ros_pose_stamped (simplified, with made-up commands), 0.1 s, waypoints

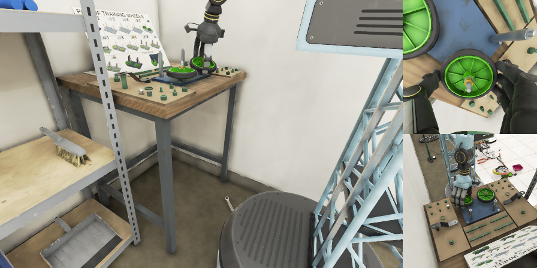R 586 -247 869, 26 -19 -95, 56 -77 31, 121, tips 0 -75 176, 30 63 179, 0 69 178, -30 63 178. Base. Camera 146 586 1012, 40 -78 -49, -88 -48 3
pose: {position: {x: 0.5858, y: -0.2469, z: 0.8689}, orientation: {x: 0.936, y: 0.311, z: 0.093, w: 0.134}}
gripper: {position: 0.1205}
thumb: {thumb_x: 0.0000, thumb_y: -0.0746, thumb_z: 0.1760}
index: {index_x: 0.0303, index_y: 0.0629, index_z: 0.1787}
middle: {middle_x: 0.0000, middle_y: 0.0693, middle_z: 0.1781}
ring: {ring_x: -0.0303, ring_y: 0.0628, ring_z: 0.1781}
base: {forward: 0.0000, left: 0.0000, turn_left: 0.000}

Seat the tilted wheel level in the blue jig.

pose: {position: {x: 0.5870, y: -0.2475, z: 0.8688}, orientation: {x: 0.935, y: 0.324, z: 0.084, w: 0.115}}
gripper: {position: 0.1067}
thumb: {thumb_x: 0.0000, thumb_y: -0.0598, thumb_z: 0.1777}
index: {index_x: 0.0303, index_y: 0.0584, index_z: 0.1791}
middle: {middle_x: 0.0000, middle_y: 0.0581, middle_z: 0.1785}
ring: {ring_x: -0.0303, ring_y: 0.0529, ring_z: 0.1783}
